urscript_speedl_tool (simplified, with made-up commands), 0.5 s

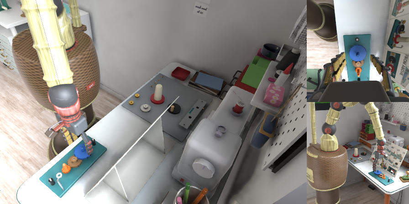R -231 701 432, 0 100 0, 84 0 -54, 86. Base. Camera 1542, 6 71 70, 100 -8 0

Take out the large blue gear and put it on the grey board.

speedl(in_tool([0.004, 0.002, 0.001, 0.00, 0.00, 0.00]), a=5)
rq_move(89)
set_base([0.000, 0.000, 0.000])
